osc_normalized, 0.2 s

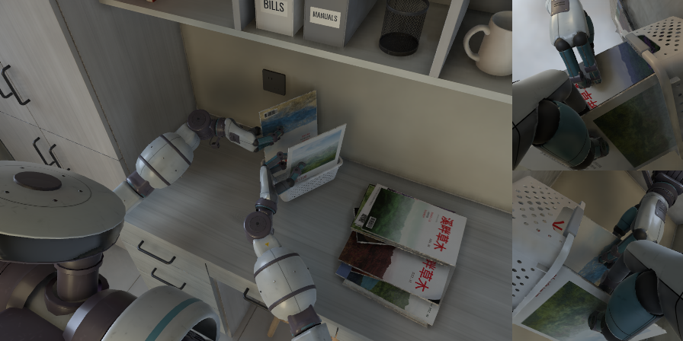R 799 -105 180, 86 -49 16, 46 87 19, 0, tips 20 45 152, 30 62 153, 6 65 153. L 883 6 197, 78 -62 -7, 61 78 -10, 0, tips 23 -47 153, 25 -65 154, 6 -65 153. Camera -11 -457 1141, 56 35 -75, 48 -88 -5

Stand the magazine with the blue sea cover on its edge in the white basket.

[0.000, 0.000, 0.000, 0.000, 0.000, 0.000, 1.00, 0.000, 0.000, 0.000, 0.000, 0.000, 0.000, 0.000, 0.000, 0.000, 0.000, -0.001, -0.023, 0.019, -0.020, 0.000, 1.00, 0.000, 0.000, 0.000, -0.003, 0.006, -0.004, 0.000, 0.000, 0.000]
